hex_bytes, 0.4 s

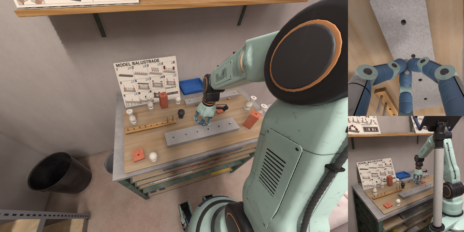R 155 532 403, -1 100 0, -51 -1 -86, 3, tips 0 -8 146, 8 6 147, -9 5 146. Base. Head -14 50. Camera 646, 0 77 64, 100 0 0

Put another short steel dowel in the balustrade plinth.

9B16D591080B7FB88AFFF80080080081F8008187FE81480C800800800800800
